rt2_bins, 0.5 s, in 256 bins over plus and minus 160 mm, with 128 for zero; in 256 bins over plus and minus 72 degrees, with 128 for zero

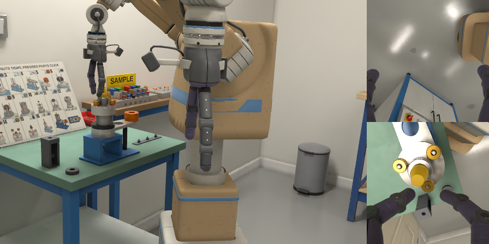R 345 -116 232, 1 0 -100, -40 92 0, 32, tips 0 -25 146, 0 24 146. L 146 616 285, 0 0 -100, 0 -100 0, 126, tips 0 75 146, 0 -74 147. Base. Camera 257 1225 473, -14 -96 -24, -99 13 5

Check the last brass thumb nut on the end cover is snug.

0 92 117 133 128 128 108 190 128 128 128 128 128 128 127 128 128 128 128 128 0 128 128 128 128 128 128 128 128 128
